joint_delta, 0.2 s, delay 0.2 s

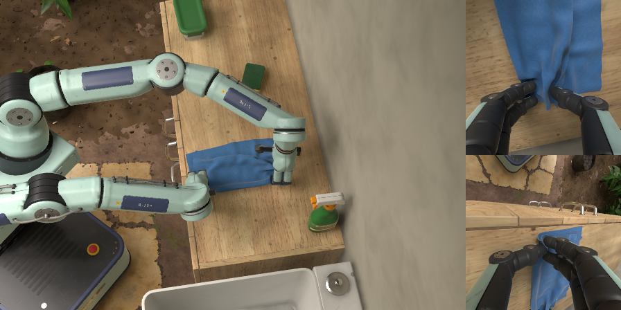R joints -48 93 -25 34 -113 -81 95, 521 403 848, -28 41 -87, -64 59 49, 0, tips 0 -6 173, 15 9 176, -15 8 176. L joints 48 69 60 47 -107 100 -91, 676 600 844, -3 3 -100, -59 81 4, 24, tips 0 25 177, 15 -22 178, -15 -22 178. Torso joints 532. Camera 1002 -119 2509, -25 36 -90, 81 59 1

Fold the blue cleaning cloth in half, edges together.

R500500500501500500500500t500520489i500481491m500483492 L493498493512493496515476t500471487i500521492m500522492
